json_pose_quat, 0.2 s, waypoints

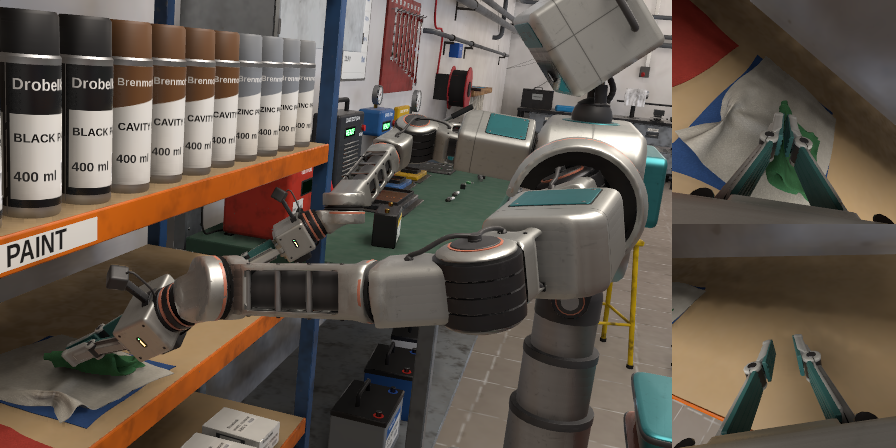R 672 163 976, 75 35 -56, 43 -90 0, 27. L 694 602 973, 84 -4 -53, 19 -91 37, 3. Camera 71 1442 1424, 28 -93 -23, -95 -31 9
{"right": {"position": [0.672, 0.163, 0.976], "rotation": [0.102, -0.861, -0.193, -0.460], "gripper": 0.027}, "left": {"position": [0.694, 0.602, 0.973], "rotation": [0.120, 0.858, 0.174, 0.468], "gripper": 0.003}}

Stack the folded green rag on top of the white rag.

{"left": {"position": [0.694, 0.620, 0.959], "rotation": [0.138, 0.859, 0.186, 0.456], "gripper": 0.000}}
